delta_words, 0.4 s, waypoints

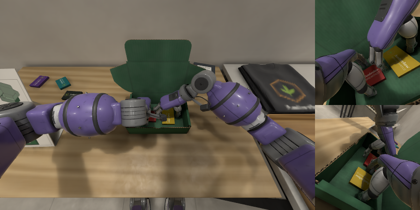R 48 461 268, 0 100 0, -100 0 0, 69, tips 15 5 124, 23 88 125, 6 88 125, -10 41 65. L -49 462 268, 1 100 0, 0 0 -100, 71, tips 15 -4 125, 24 -89 125, 6 -92 125, -10 -40 65. Base. Head 0 55. Camera 1259, 0 82 57, 100 0 0

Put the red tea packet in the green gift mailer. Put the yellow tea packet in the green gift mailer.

R up 12 tipaway 0 open 1t500499500i500501500m500501500r500499502 L up 11 tipaway 0 open 1t500499500i500500501m500500500r500500500 B500500500 E501499
